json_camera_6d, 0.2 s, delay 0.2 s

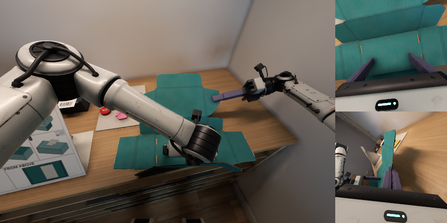R 206 -55 560, -95 23 23, 28 20 94, 2. L 66 156 500, -1 36 93, 100 -2 2, 127. Base. Head 0 49. Camera 497, 0 -66 -75
{"right": {"position": [0.206, -0.055, 0.560], "rotation": [-0.171, -0.953, 0.249, 0.278, 0.196, 0.940], "gripper": 0.002}, "left": {"position": [0.066, 0.156, 0.500], "rotation": [-0.022, -0.933, 0.358, 1.000, -0.018, 0.015], "gripper": 0.127}, "base": [0.000, 0.000, 0.000], "head": [0.001, 0.849]}

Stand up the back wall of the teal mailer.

{"right": {"position": [0.207, -0.058, 0.563], "rotation": [-0.148, -0.955, 0.257, 0.281, 0.209, 0.937], "gripper": 0.036}, "left": {"position": [0.063, 0.161, 0.507], "rotation": [-0.013, -0.932, 0.363, 1.000, -0.011, 0.010], "gripper": 0.128}, "base": [0.000, 0.000, 0.000], "head": [0.001, 0.849]}
